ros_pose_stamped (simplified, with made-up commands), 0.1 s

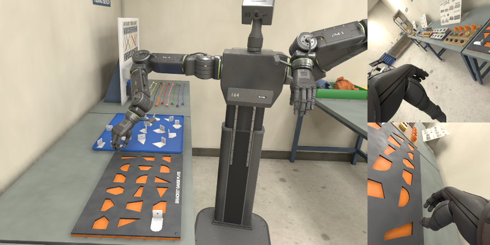R 378 -503 72, -1 -20 -98, 91 -40 7, 21, tips 13 23 104, 20 56 106, 5 56 105, -9 34 55, -18 33 50. L 459 116 324, 0 0 -100, -100 0 0, 81, tips 13 10 103, 18 -89 104, 3 -90 105, -11 -90 102, -24 -88 86. Base. Camera 1340 -87 571, -92 -15 -35, -18 98 4
right_pose: {position: {x: 0.3783, y: -0.5027, z: 0.0725}, orientation: {x: 0.836, y: 0.540, z: -0.058, w: 0.080}}
right_gripper: {position: 0.0206}
right_thumb: {thumb_x: 0.0131, thumb_y: 0.0225, thumb_z: 0.1044}
right_index: {index_x: 0.0201, index_y: 0.0560, index_z: 0.1055}
right_middle: {middle_x: 0.0053, middle_y: 0.0555, middle_z: 0.1055}
right_ring: {ring_x: -0.0086, ring_y: 0.0338, ring_z: 0.0550}
right_little: {little_x: -0.0181, little_y: 0.0328, little_z: 0.0499}
left_pose: {position: {x: 0.4592, y: 0.1160, z: 0.3241}, orientation: {x: 0.708, y: -0.706, z: -0.001, w: 0.001}}
left_gripper: {position: 0.0806}
left_thumb: {thumb_x: 0.0126, thumb_y: 0.0103, thumb_z: 0.1033}
left_index: {index_x: 0.0177, index_y: -0.0890, index_z: 0.1043}
left_middle: {middle_x: 0.0033, middle_y: -0.0895, middle_z: 0.1052}
left_ring: {ring_x: -0.0105, ring_y: -0.0901, ring_z: 0.1021}
left_little: {little_x: -0.0237, little_y: -0.0879, little_z: 0.0857}
base: {forward: 0.0000, left: 0.0000, turn_left: 0.000}

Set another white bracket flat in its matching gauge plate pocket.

right_pose: {position: {x: 0.3199, y: -0.5466, z: 0.0716}, orientation: {x: 0.871, y: 0.477, z: -0.091, w: 0.072}}
right_gripper: {position: 0.0207}
right_thumb: {thumb_x: 0.0131, thumb_y: 0.0229, thumb_z: 0.1044}
right_index: {index_x: 0.0200, index_y: 0.0551, index_z: 0.1057}
right_middle: {middle_x: 0.0053, middle_y: 0.0548, middle_z: 0.1056}
right_ring: {ring_x: -0.0086, ring_y: 0.0338, ring_z: 0.0552}
right_little: {little_x: -0.0175, little_y: 0.0329, little_z: 0.0491}
left_pose: {position: {x: 0.4592, y: 0.1160, z: 0.3242}, orientation: {x: 0.708, y: -0.706, z: 0.000, w: 0.001}}
